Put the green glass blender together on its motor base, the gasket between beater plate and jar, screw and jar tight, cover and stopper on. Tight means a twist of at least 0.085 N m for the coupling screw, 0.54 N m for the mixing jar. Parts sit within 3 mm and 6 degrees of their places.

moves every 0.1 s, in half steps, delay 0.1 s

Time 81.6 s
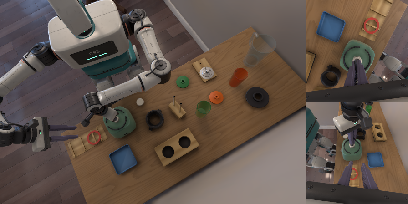C570 R383702286552584517531499405030e292670318 L417728308501600500415501553005e483671343

L500506500500532500500
L500506500500532500500
L500506500500522500500
hold
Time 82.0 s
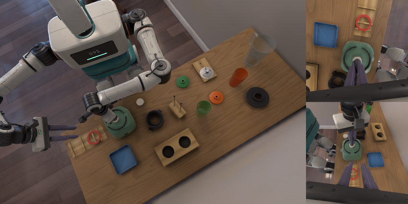C570 R383702286552584517531499405030e292670318 L417728308501600499430501572005e483672343

hold
L500494500
L500488500500494500500
L500490500500460500500
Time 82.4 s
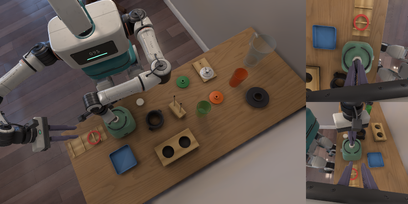C570 R383702286552584517531500405030e292670318 L417727308501600499431501572005e483671343

L500496500500426500500
L500500500500412500500
L500502500500408500500
L500500500502408501500
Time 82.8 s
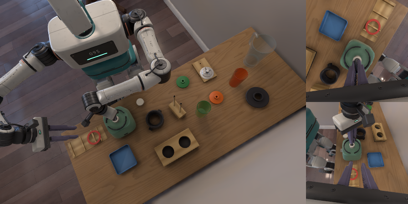C570 R383702286552584517531499405030e292670318 L417727308501600500403501525005e483670343

L500500500502408501500
L500500500500408500500
L500500500500410500500
L500500500499410502500
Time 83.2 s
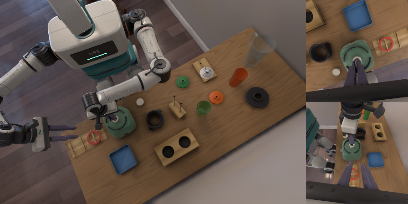C570 R383702286552584517531499405030e292670318 L417727308501600501410501456005e483669343

L500500500499408502500
L500500500500408500500
L500500500500414500500
L498506499500448500500
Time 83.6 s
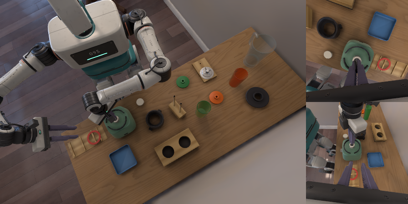C570 R383702286552584517531499405030e292670318 L417727308500600501460501408005e483667343

L501512498500484500500
L501508498500498500500
L500502500
hold
